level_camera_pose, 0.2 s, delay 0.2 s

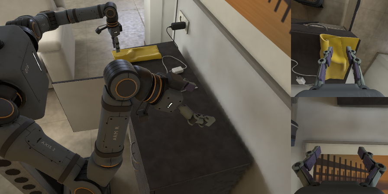R 138 406 358, 83 53 18, -22 1 98, 106. L -186 723 1095, 2 100 1, -39 0 92, 41. Camera 1671, -1 73 69, 100 1 0
R534601339583553518478501598106 L453681524502600501461500592041

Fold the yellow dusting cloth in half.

R534601340 L453694523503600503453499589026
